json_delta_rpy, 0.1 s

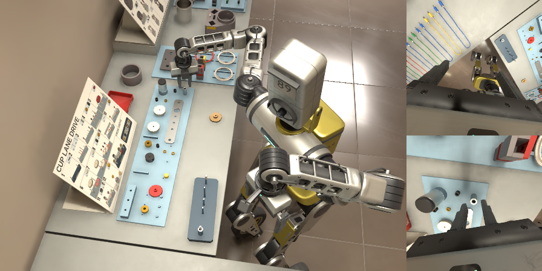R 115 -565 72, 0 0 -100, -93 36 0, 31. L 331 231 474, 0 0 -100, 0 -100 0, 110. Base. Camera 714 584 1482, -30 -50 -81, -85 52 -1

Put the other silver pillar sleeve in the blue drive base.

{"right": {"position": {"x": 0.2, "y": -0.5, "z": -2.6}}}
